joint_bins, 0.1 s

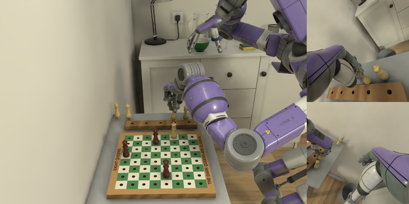R joints 132 49 -48 129 -97 115 -109, 438 -159 249, 0 0 -100, 100 0 0, 96, tips 15 -12 123, 21 106 124, 4 106 125, -13 107 122. L joints 100 30 -52 106 65 -76 2, 555 3 70, 11 -4 -99, -50 86 -9, 4, tips 15 -36 124, 24 -56 125, 6 -55 126, -10 -40 58. Torso joints 255. Base. Camera 500 913 581, 13 -87 -47, -99 -12 -4

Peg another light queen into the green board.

128 128 128 128 128 128 128 255 128 128 128 128 128 128 128 128 128 128 128 128 134 129 132 129 134 122 128 0 128 128 128 128 128 128 128 128 128 128 128 128 128 128 128 128
